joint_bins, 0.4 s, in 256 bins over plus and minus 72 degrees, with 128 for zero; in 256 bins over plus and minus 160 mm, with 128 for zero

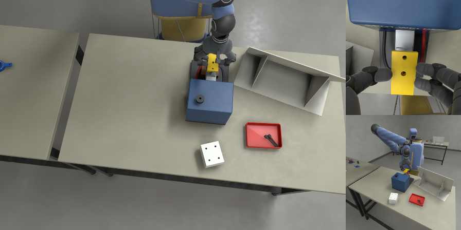R joints 133 15 -107 121 -64 33 -64, 550 73 170, 1 0 -100, -15 -99 0, 39, tips 0 -31 159, 15 31 160, -15 31 160. Torso joints 494. Base. Camera 1124 -106 1192, -32 0 -95, 3 100 -1

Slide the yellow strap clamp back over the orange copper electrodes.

126 128 127 129 129 125 129 41 128 128 128 128 128 128 128 128 128 128 128 128 128
